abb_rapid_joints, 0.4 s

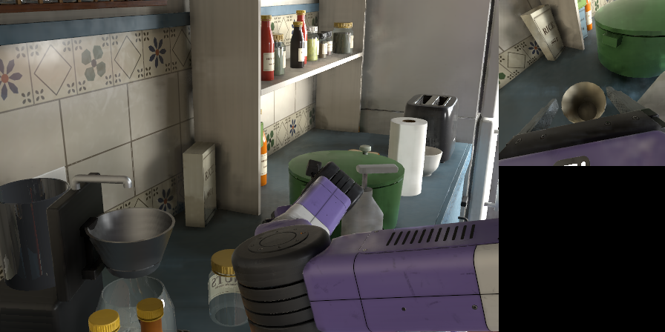R joints 36 74 93 94 -36 -52 128, 386 -725 86, -3 -77 -64, -100 4 0, 109. Torso joints 555. Camera 786 214 561, -31 -90 -30, -95 32 -1
MoveAbsJ [35.5,74.0,93.3,94.4,-36.3,-51.6,127.5], vmax, fine, tool0;
g_MoveTo 109.5;
Set_torso [554.7];

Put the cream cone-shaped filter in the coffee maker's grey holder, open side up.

MoveAbsJ [36.8,73.1,93.6,91.6,-35.8,-50.0,128.0], vmax, fine, tool0;
g_MoveTo 85.5;
